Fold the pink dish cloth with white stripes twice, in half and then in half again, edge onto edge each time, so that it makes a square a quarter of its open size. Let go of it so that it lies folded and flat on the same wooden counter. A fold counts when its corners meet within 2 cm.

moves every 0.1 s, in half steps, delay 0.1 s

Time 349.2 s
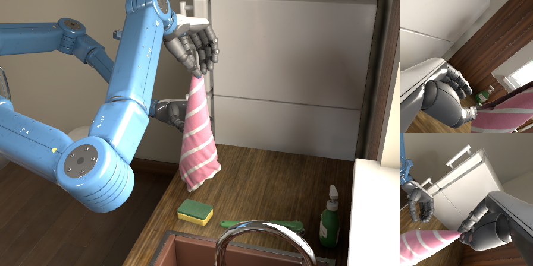C531 R491640563536593503526486596000t518559677i531573679m505572678r482570673l461573655e443633434 L489704596539514409408500461032t521460677i530407678m506407678r482406673l461403655e362663710

L497496492m500501500l500501500
L496496480
L499494468
L504494459
L508496457
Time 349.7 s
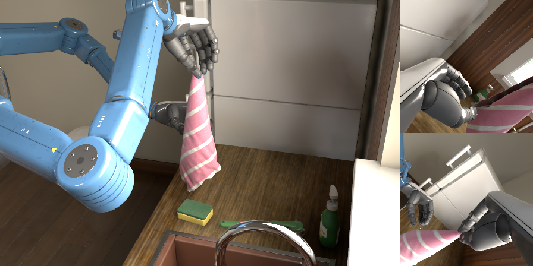C531 R491640563536593503526486596000t518559677i531573679m505572678r482570673l461573655e443633434 L490704589539514409408500461032t521460677i530407678m506407678r482406673l461404655e367662707

L510500461
L509502471
L506500479
L501498490
hold
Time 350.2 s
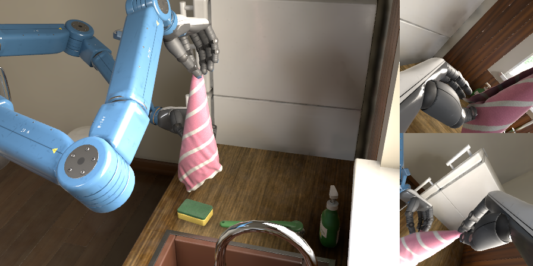C531 R491640563536593503526486596000t518559677i531573679m505572678r482570673l461573655e443633434 L493705582539513409408500461032t521460677i530407678m506407678r482406673l461404655e372662702

hold
hold
hold
L498498500
hold
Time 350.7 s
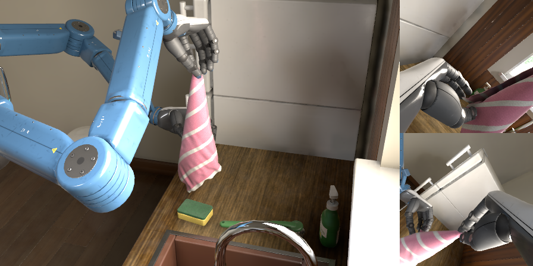C531 R491640563536593503526486596000t518559677i531573679m505572678r482570673l461573655e443633434 L493705582539514409408500461032t521460677i530407678m506407678r482406673l461404655e372662701

hold
hold
hold
hold
hold
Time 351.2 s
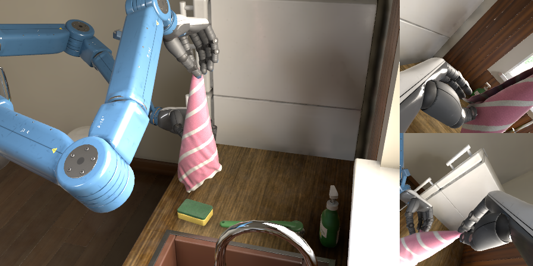C531 R491640563536593503526486596000t518559677i531573679m505572678r482570673l461573655e443633434 L493705582539514409408500461032t521460677i530407678m506407678r482406673l461404655e372662701

hold
hold
hold
hold
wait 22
L500496504t500497500i500504500m500502500r500502500l500503500
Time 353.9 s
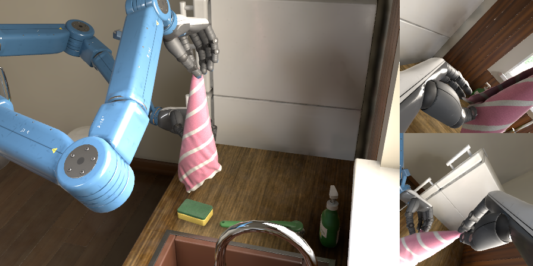C531 R491640563536593503526486596000t518559677i531573679m505572678r482570673l461573655e443633434 L493705582539514409408500461032t521460677i530407678m506407678r482406673l461404655e372662701

L503496506t500495500i500507500m500504500r500505500l500506500
L503498506t500495500m500504500l500506500
Lt500495500i500507499m500505500r500505500l500506500
Lt500495500i500507499m500505500r500505500l500506500
L496496500t500495500i500506500m500505500r500505500l500506500
